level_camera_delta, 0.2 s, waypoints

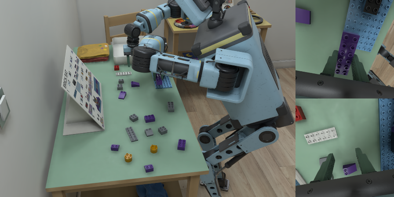R -93 806 1510, 0 100 0, 99 0 12, 48. L 49 820 1371, 0 100 -1, 99 0 12, 30. Base. Camera 893, -1 57 82, 100 1 0

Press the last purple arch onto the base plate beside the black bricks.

R500500500 L523510534501500500470
